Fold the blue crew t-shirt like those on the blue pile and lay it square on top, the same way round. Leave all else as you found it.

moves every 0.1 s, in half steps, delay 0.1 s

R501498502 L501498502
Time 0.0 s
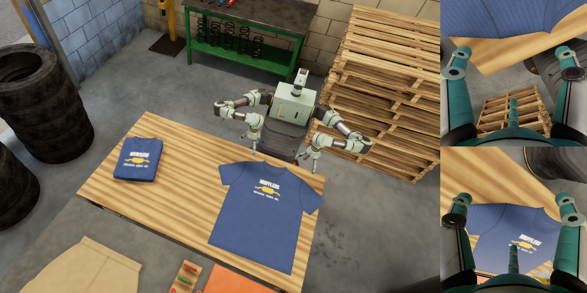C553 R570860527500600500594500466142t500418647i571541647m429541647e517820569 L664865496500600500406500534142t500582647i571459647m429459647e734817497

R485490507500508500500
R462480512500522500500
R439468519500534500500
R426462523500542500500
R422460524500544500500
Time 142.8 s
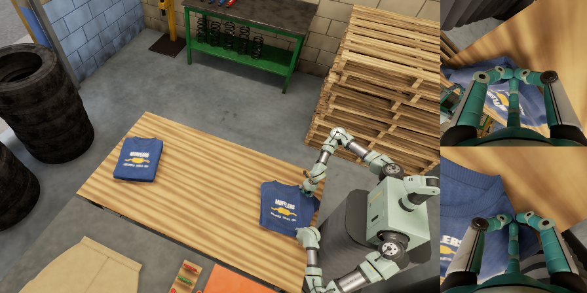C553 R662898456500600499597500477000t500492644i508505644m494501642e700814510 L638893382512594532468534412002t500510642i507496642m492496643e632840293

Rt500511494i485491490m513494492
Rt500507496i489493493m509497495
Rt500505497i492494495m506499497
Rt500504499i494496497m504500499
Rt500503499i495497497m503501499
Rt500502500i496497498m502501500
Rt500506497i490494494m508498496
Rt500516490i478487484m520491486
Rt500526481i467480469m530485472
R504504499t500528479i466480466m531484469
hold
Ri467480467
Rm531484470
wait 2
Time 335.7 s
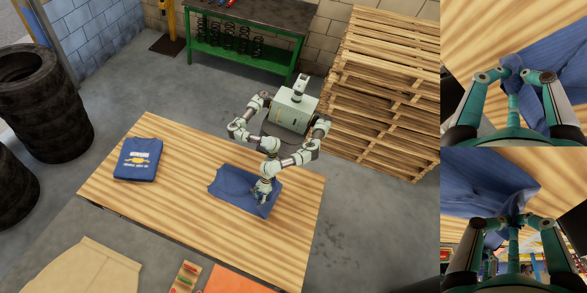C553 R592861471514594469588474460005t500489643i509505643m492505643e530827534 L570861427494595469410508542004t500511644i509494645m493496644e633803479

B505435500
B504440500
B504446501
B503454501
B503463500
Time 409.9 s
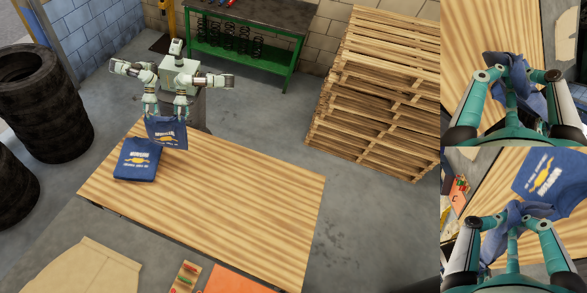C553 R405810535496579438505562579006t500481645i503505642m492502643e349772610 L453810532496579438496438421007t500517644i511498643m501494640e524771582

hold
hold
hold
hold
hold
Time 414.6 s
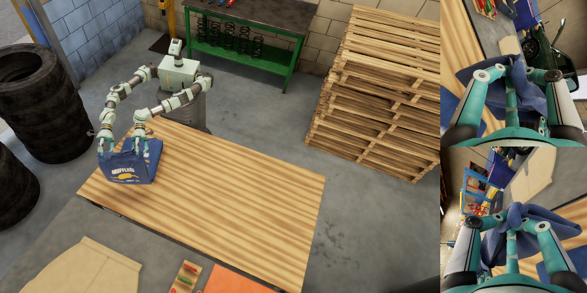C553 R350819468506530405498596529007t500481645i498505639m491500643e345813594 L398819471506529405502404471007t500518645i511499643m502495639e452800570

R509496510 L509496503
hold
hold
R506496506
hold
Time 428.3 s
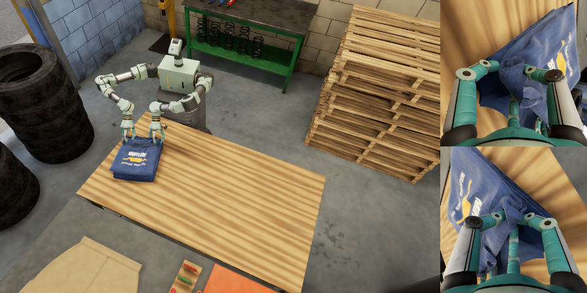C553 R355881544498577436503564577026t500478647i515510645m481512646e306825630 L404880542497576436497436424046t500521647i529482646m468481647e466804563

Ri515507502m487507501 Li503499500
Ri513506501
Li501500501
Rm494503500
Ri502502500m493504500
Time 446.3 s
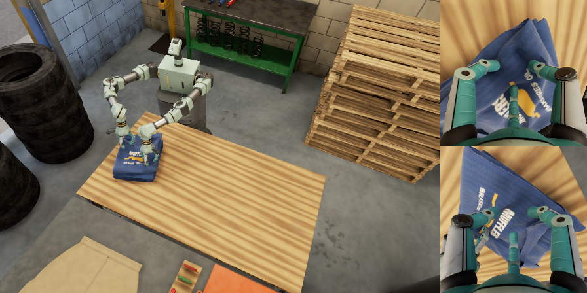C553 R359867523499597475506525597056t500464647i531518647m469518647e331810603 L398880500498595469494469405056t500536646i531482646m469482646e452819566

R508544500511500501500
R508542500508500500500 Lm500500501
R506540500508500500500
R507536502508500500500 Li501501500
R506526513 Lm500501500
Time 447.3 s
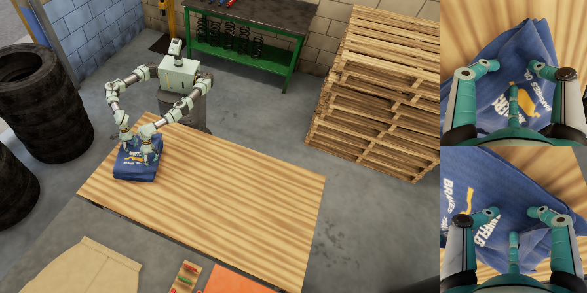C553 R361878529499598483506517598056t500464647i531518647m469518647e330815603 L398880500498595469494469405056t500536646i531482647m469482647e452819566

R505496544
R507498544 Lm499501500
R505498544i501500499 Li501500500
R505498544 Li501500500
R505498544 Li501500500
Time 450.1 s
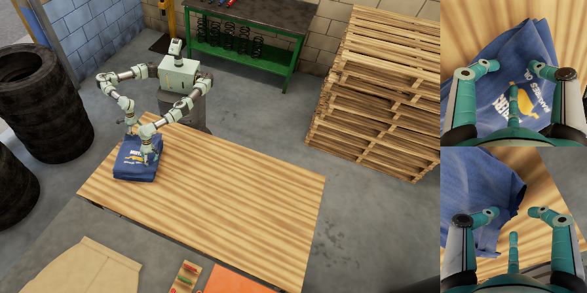C553 R362877564500599486506514599056t500464647i531518646m469518647e312811622 L398880500498595469494469405056t500536646i532482647m469482647e452819566

R493440525494500500500 L507452508
R492438502490500501500 L507444517496500501500m500500499
R488440476484500501500 L510436524492500502500m500499499
R488440454480500502500 L513434529490500501500
R486442442478500503500 L516432531488500502500i499500500
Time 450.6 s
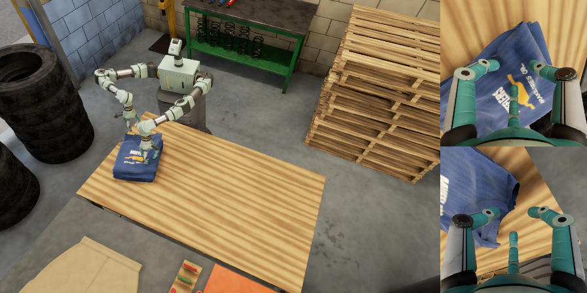C553 R360866565499598479506521598056t500464647i531518646m469518647e311806627 L399870502498594466494466406056t500536646i532482647m469482646e458810564

R487442437478500503500 L514432531488500502500
R485442438477500501500 L513432529488500502500
R485440440477500501500 L511432530488500502500
R485440440475500501500 L512432532488500502500
R485440440476500503500 L514430531488500502500
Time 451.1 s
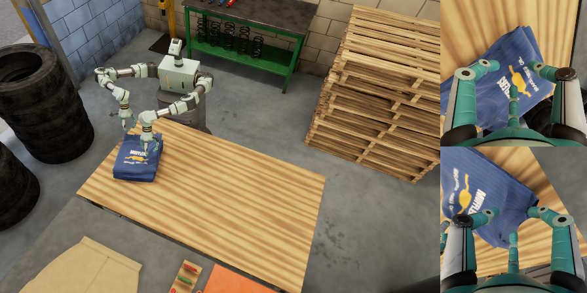C553 R356854550499593463506537593056t500464647i531518646m469518647e312803626 L401856508497591458494458410056t500536646i531482647m469482646e467799564

R486444442478500503500 L513434529490500501500
R491458457484500501500 L511452522492500500500
R495474476
hold
L503494503
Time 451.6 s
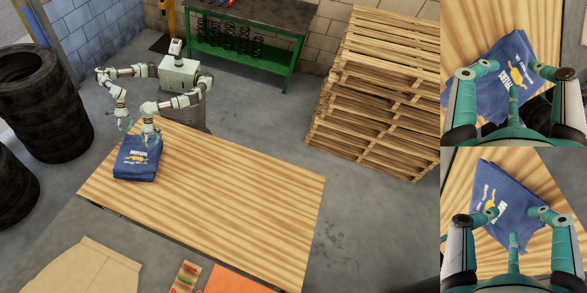C553 R354847542498589454506546589056t500464647i531518646m469518647e313802625 L402847511496588453495453412056t500536646i531482647m469482646e470793565

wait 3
R503496501
L504498501
L506498500 B500500499
L508498500 B500500497
L513498500500498500500 B500500496
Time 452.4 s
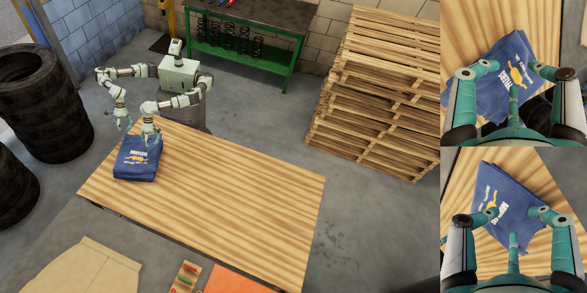C553 R354846542498589454506547588056t500464647i531518646m469518647e313802626 L402847511497588453494453412056t500536646i531482647m469482646e470793565

L516498499 B500500495
L522496497500496500500 B500500493
L526496496500496500500 B500500492
L528496496500494500500 B500500491
L532498494500494500500 B500500489
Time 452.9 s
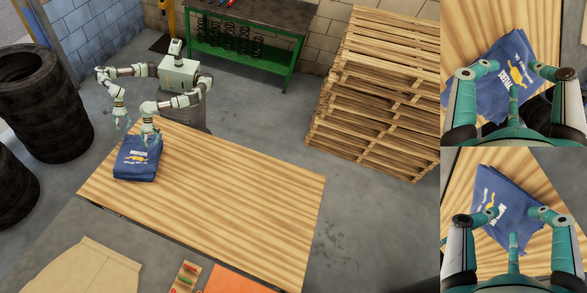C553 R351846544497588454508547588056t500464647i531518646m469518647e311802629 L402847511496588453494453412056t500536646i531482647m469482646e470792564

L536498493500494500500 B499500488
L539498492500494500500 B499501487
L544496493500492500500 B500501486
L548496491500492500500 B500500484
L549498489500492500500 B500500484
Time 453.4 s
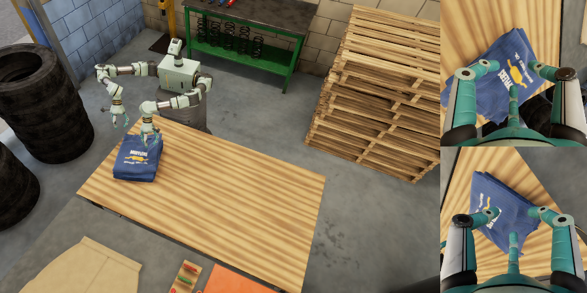C553 R344846550494588454513547588056t500464647i531518646m469518647e310802636 L401847512496588453494453412056t500536646i531482647m469482646e471792562

L551498490500490500500 B500500483
L555498489500490500500 B500500481
L559498488500490500500 B499500480
L561498487500490500500 B499501480
L565496486500488500500 B499501479
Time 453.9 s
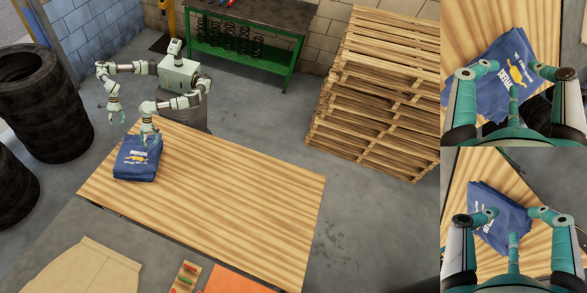C553 R337846556492589454518546587056t500464647i531518646m469518647e308802645 L400847512496588453493453412056t500536646i531482647m469482646e471791558

L567496486500488500500 B500500478
L569498485500488500500 B500500478
L567498486500488500500 B500500477
R503498501 L571498484500488500500 B499501476
L572496484500486500500 B499501476
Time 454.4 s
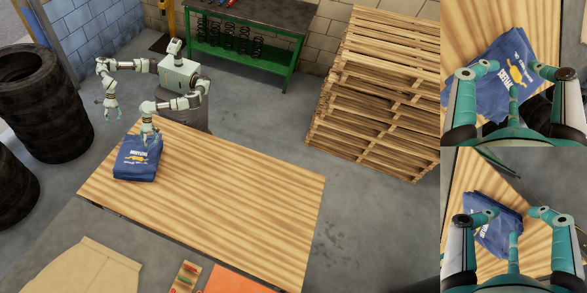C553 R328846565488589455525546585056t500464647i531518646m469518647e306802657 L400847512496588453493453412056t500536646i531482647m469482646e472790554

L575496485500486500500 B500500476
L576498483500486500500 B500500475
L574500483500486500500 B499501475
L574498483500486500500 B499501475
L579496484500486500500 B500500475
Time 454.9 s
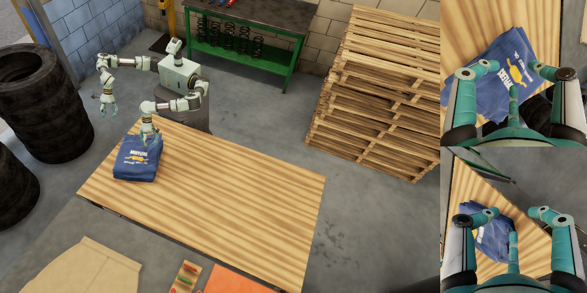C553 R318846577483589457534546582056t500464647i531518646m469518647e306802669 L400847512496588453493453412056t500536646i531482647m469482646e473790550

L577496485500486500500 B500500474
L574498483500486500500 B499500474
L574498483500486500500 B499501475
L576498483500486500500 B500501475
L576498483500486500500 B500500475
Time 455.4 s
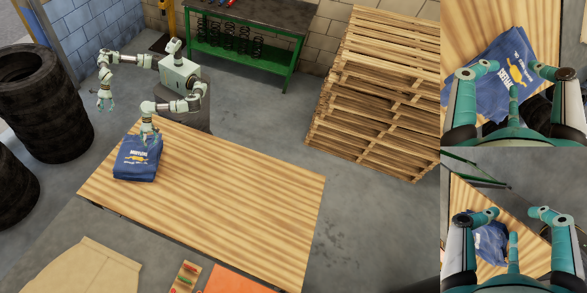C553 R311846588480588458541547579056t500464647i531518646m469518647e307802682 L400847512496588453493452412056t500536646i531482647m469482646e473789546

L574500481502488499500 B499500475
L571498484500488500500 B499500476
L571496486500488500500 B500501477
L571496484500486500500 B500501477
L568498483500486500500 B500500477
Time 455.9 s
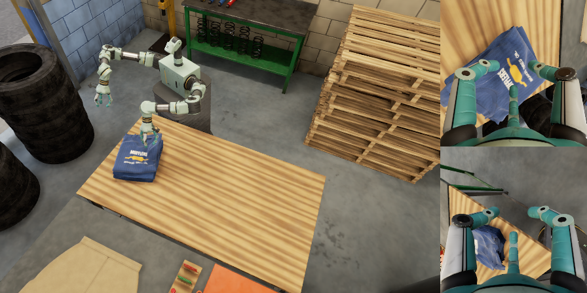C553 R304846602476588460548547574056t500464647i531518646m469518647e308802694 L400847512495588453493453412056t500536646i531482647m469482646e474790543

L566498484500488500500 B499500478
L563498487499488498500 B499500480
L562496489499490498500 B500501480
L559496488500490500500 B500501481
L555498487500490500500 B500500481
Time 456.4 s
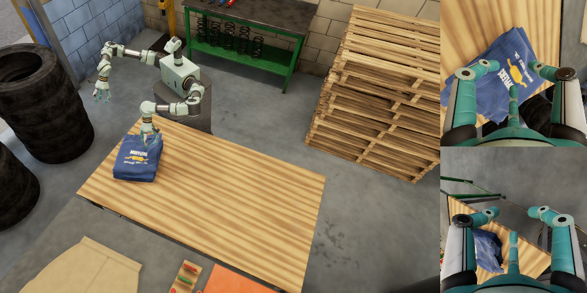C553 R300846612473588462553547571056t500464647i531518646m469518647e311802705 L401847512496588453493453412056t500536646i531482647m469482646e474791540

L555500487500490500500 B500500483
L550496491500490500500 B500500484
L547496490500492500500 B499500485
L545498490500492500500 B499500486
L541498491500492500500 B500501487
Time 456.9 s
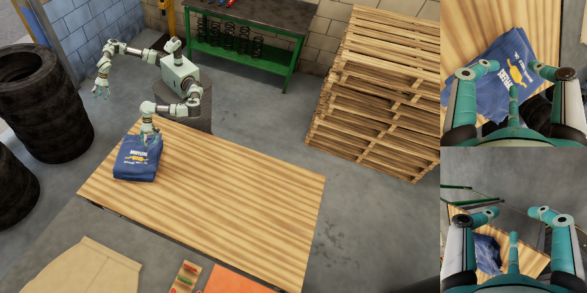C553 R296846620471589464557546567056t500464647i531518646m469518647e313802712 L401847512496588453493453412056t500536646i531482647m469482646e474792538

L537498493500492500500 B500500488
L531498492 B500500489
L528498496500496500500 B500500491
L526496496500496500500 B500500492
L524496497500496500500 B500500494
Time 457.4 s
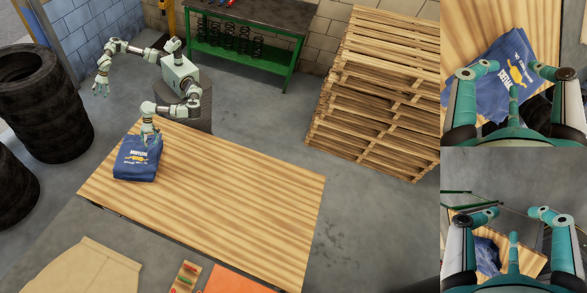C553 R294846627469589465560546565056t500464647i531518646m469518647e315802717 L401847512496588453494453412056t500536646i531482647m469482646e475793537

L518496498 B500500495
L514498498 B500500496
L510498499499498498500
hold
hold
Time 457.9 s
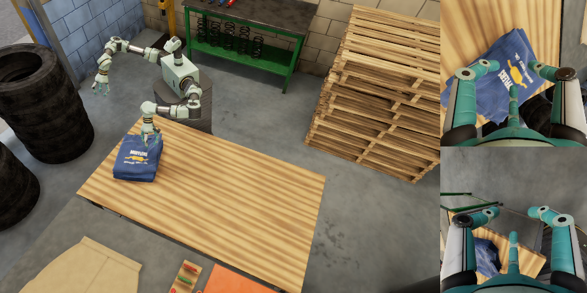C553 R294846628469589466561547564056t500464647i531518646m469518647e315802719 L402847511496588453494453412056t500536646i531482647m469482646e475794537

hold
hold
L498510488510500499500
L494524473523500499500
L489536459531500499500
L488542454535500498500
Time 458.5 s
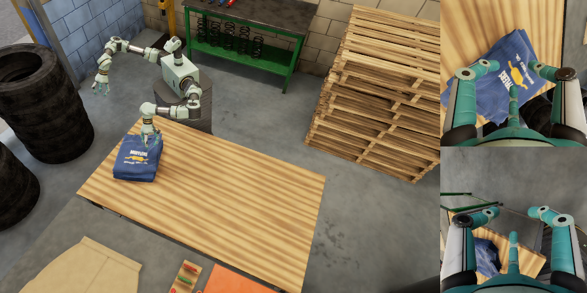C553 R294846628469588466561547564056t500464647i531518646m469518647e315802719 L401850508497592461494461408056t500536646i531482647m469482646e474796536

L488542454535500498500
L488542454535500498500
L488540454535500499500
L488542454535500498500
L487542452535498498500
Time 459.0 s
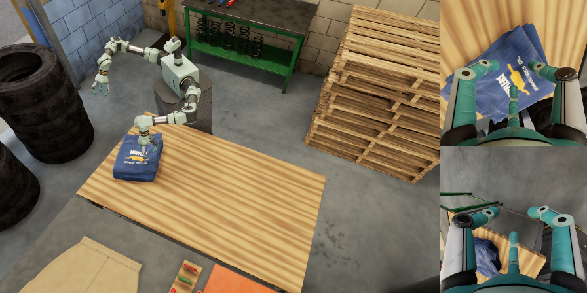C553 R294846628469589466561547564056t500464647i531518646m469518647e315802719 L399860499499599485493485401056t500536646i531482647m469482646e465801534

L485542452533498498500
L486542454533498498500
L487540458531500499500
L491530469523500501500
hold
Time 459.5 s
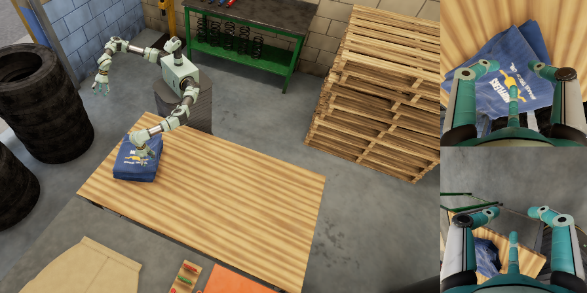C553 R294846628469589466561547564056t500464647i531518646m469518647e315802719 L396868491501600506494506400056t500536646i531482647m469482646e447808535

hold
hold
L503496503500500500500
hold
L501498504
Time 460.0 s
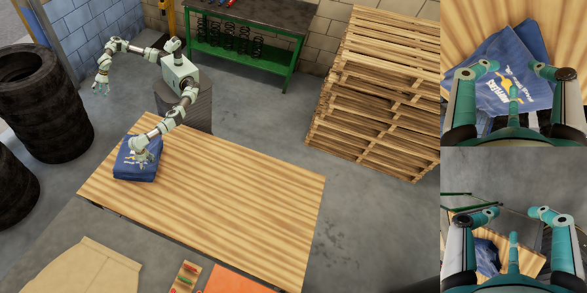C553 R294846628469588466561547564056t500464647i531518646m469518647e315802719 L396869490500599510494510401056t500536646i531482647m469482646e444809535

Lt500507500i497502500m504502500
Lt500516500i488507500m511507501
Li488507500m511507501
Li489506500m511507500
Lm507504499
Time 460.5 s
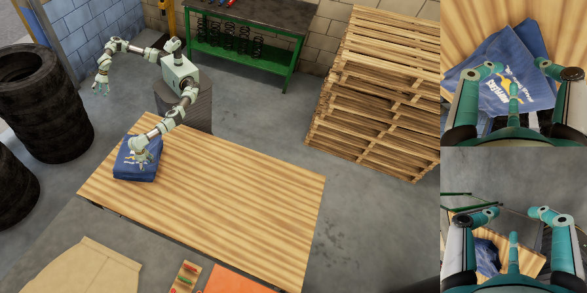C553 R294846628469589466561547564056t500464647i531518646m469518647e315802719 L395869490500599510494510401051t500551646i521488647m478488647e444809535

hold
hold
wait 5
L502496506
L502496508
hold
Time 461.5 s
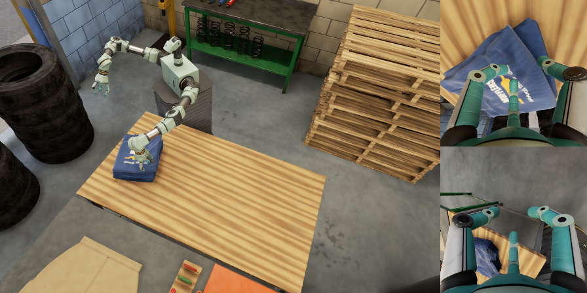C553 R294846628469589466561547564056t500464647i531518646m469518647e315802719 L395869490500599510494510401044t500552646i516490647m483491647e444809535

hold
L502498506
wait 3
L501500504
L501504504
L503508503502500499500
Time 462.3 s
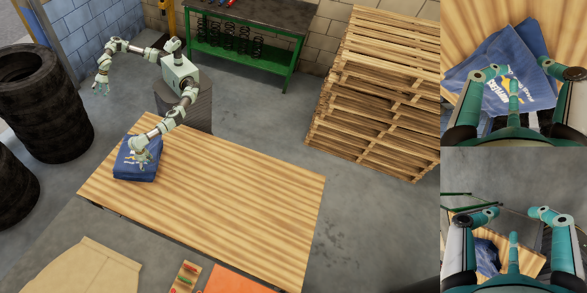C553 R294846628469589466561547564056t500464647i531518646m469518647e315802719 L395870490500599510494510401044t500552646i516490647m483491647e445809535

L503510503
L503512503
L501512504
L501512504502500499500
L503512503
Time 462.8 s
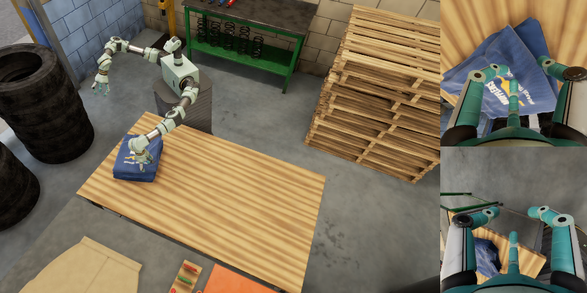C553 R294846628469589466561547564056t500464647i531518646m469518647e315802719 L395872490501599511494511401044t500552646i516490647m483491647e444811535

L503514503
L503514503
L503514503502500499500
L503512503
L501512504
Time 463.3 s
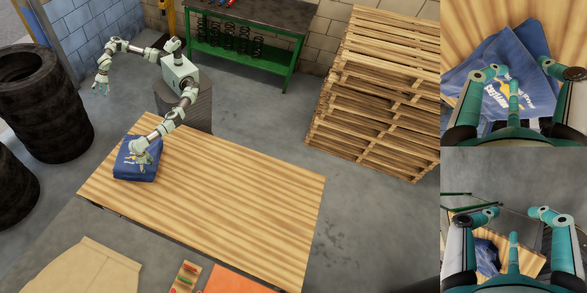C553 R294846628469589466561547564056t500464647i531518646m469518647e315802719 L396875490501599513494513401044t500552646i516490647m483491647e443813535

L501514504503500501500
L501514504
L501514504
L502512506
L502512506
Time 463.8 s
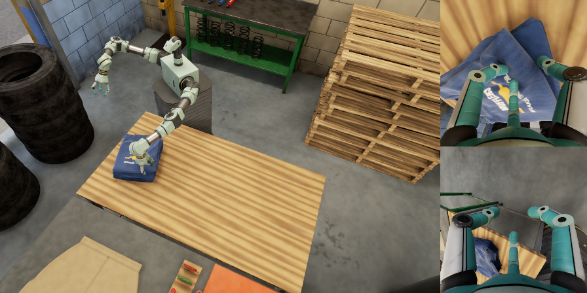C553 R294846628469589466561547564056t500464647i531518646m469518647e315802719 L395879490501599514494514401044t500552646i516490647m483491647e442815535

L504512505
L504514505
hold
L501506504
hold
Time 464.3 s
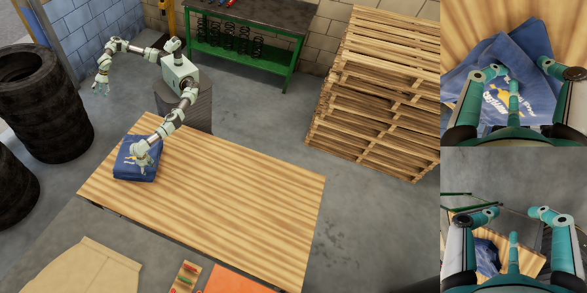C553 R294846628469589466561547564056t500464647i531518646m469518647e315802719 L395881490501599514494514401044t500552646i516490647m484491646e442816535

hold
hold
hold
L503502503
hold
hold
hold
L503504503
hold
L503502503
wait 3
L503504503506500498500
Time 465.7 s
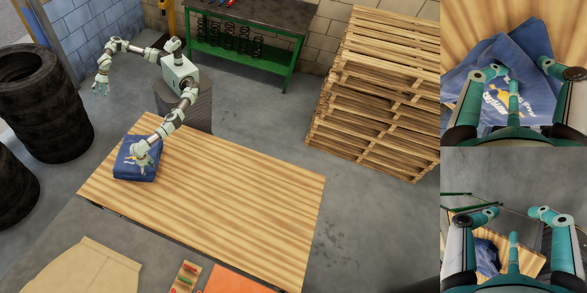C553 R294846628469589466561547564056t500464647i531518646m469518647e315802719 L395881490501599514494514401044t500552646i516490647m484490646e442817535

L503504503510500499500
hold
hold
Lt500501501
hold
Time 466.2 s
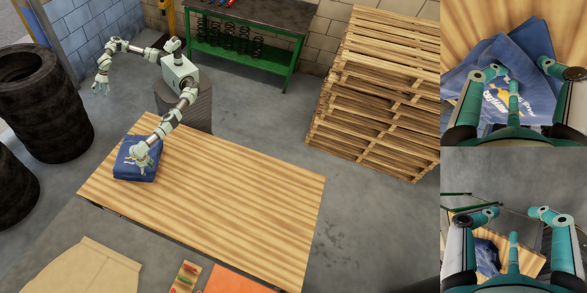C553 R294846628469589466561547564056t500464647i531518646m469518647e315802719 L395881490501598518494518402044t500552647i516490647m484490646e437819536

Lt500501501
hold
Lt500501500
hold
Lt500501499
hold
Lt500501499
Lt500484499
Lt500481499
hold
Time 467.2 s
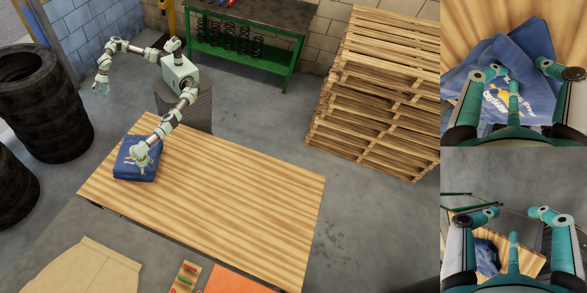C553 R294846628469589466561547564056t500464647i531518646m469518647e315802719 L395881490501598518494519402035t500540646i516490647m484490646e437819536

hold
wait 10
Lt500497500
Lt500492501
Lt500494501
Lt500497501
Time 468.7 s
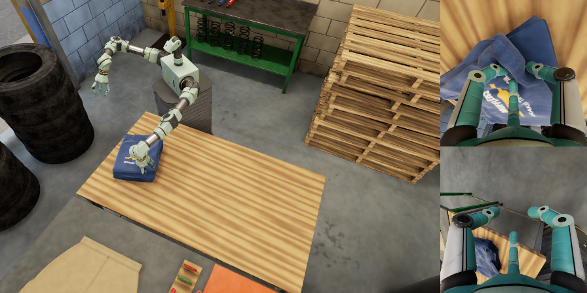C553 R294846628469589466561547564056t500464647i531518646m469518647e315802719 L395881490501598519494519402028t500528646i516490647m484490646e437819536

hold
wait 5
Lt500489500
hold
hold
hold
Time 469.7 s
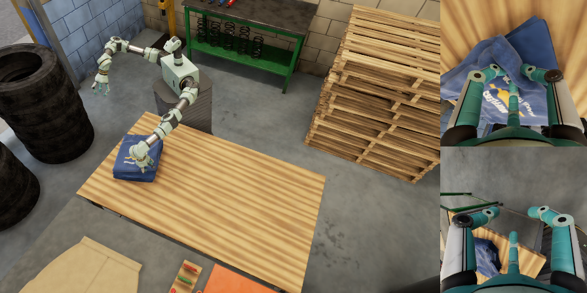C553 R294846628469589466561547564056t500464647i531518646m469518647e315802719 L395881490501598519494519402023t500521648i516489647m484490646e436819536

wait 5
Lt500498499i499502500m500501500
Li496504500m503503500
hold
L504502505m503503500
Lt500496498i496503498m502502499
Lt500482492i480513487m518511489
Lt500470483i467520473m531518475
L502500506t500468478i465521466m534520468
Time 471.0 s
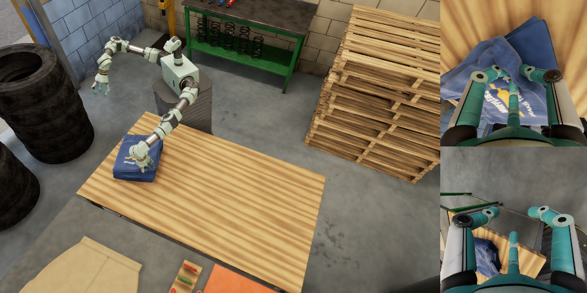C553 R294846628469589466561547564056t500464647i531518646m469518647e315802719 L395881490501598519494519402007t500516645i507494644m491495643e436819536

Lt500470480i470520470m530518472
hold
Lm530517472
hold
hold
L504502505
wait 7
L503496503498500501500
L503496501497500499500
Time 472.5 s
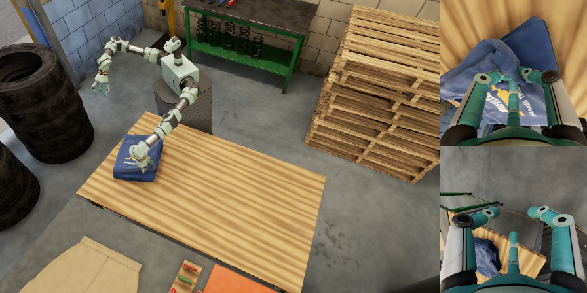C553 R294846628469589466561547564056t500464647i531518646m469518647e315802719 L395881490501598518494518402004t500514645i504494642m493496642e436819536

L502494499496500499500
L502494499494500500500
L504492499494500500500
L503490497494500500500
L503492495494500500500
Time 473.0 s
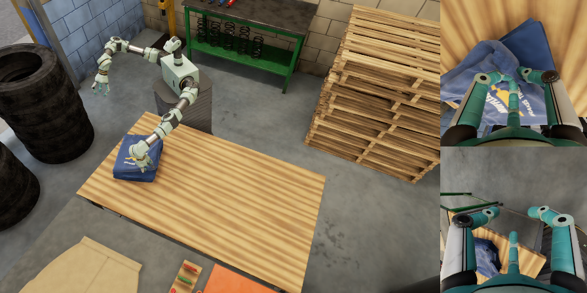C553 R294846628469589466561547564056t500464647i531518646m469518647e315802719 L395880488501599515494515401004t500514645i504494642m493496642e437818536

L502494493492500500500
L501496491492500500500
L501496491492500500500
L501496489492500500500
L499496490492500500500
